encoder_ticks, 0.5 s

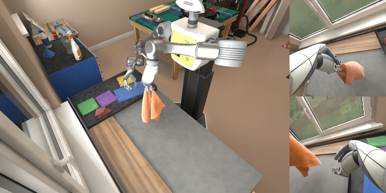R joints 7 53 -35 135 32 -38 85, 498 -128 181, 1 83 -56, 100 -2 -1, 25, tips 15 30 134, 25 71 135, 6 72 135, -11 72 131. L joints 113 66 -92 130 93 -83 114, 539 150 404, -23 -12 -97, -85 -46 26, 0, tips 17 -43 136, 27 -54 136, 6 -56 136, -11 -51 131. Torso joints 764. Base. Camera 943 739 1061, -37 -59 -72, -81 59 -7
2123,2646,1655,3589,2406,1613,3010,25,15,30,134,25,71,135,6,72,135,-11,72,131,3338,2795,999,3531,3110,1103,3345,0,17,-43,136,27,-54,136,6,-56,136,-11,-51,131,764,0,0,2048

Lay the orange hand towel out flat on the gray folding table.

2066,2494,1640,3644,2205,1496,3088,26,15,30,135,25,71,135,6,71,136,-11,72,131,3329,2778,985,3444,3134,1075,3403,0,21,-73,124,21,-39,129,6,-48,132,-11,-52,131,763,0,0,2048
